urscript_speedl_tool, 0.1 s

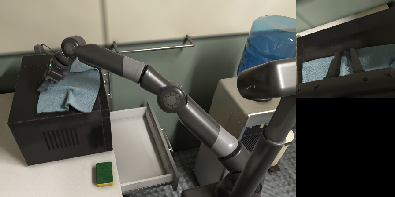R -398 618 774, -65 74 -14, -21 -1 98, 26. Camera 1824, 3 65 76, 100 -4 0

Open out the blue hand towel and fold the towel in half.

speedl(in_tool([0.005, 0.000, -0.036, 0.00, 0.00, 0.00]), a=5)
rq_move(195)
